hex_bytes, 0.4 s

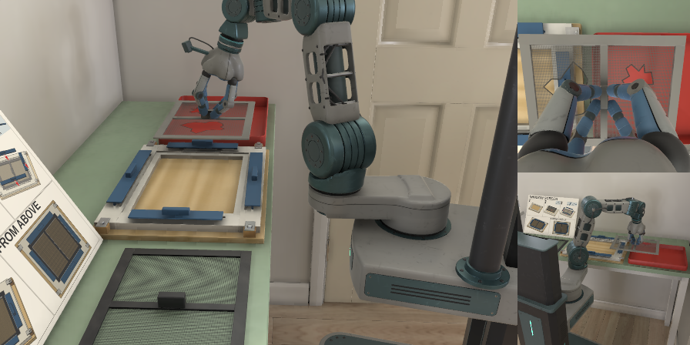R -120 409 1267, -31 95 2, 70 21 68, 19, tips 0 -18 157, 20 0 157, 0 20 156, -18 0 156. Base. Camera 487, 0 42 91, 100 -1 0

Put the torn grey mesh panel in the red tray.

B60B9182C800800800F938008008008008008008008008007F380080D800800800
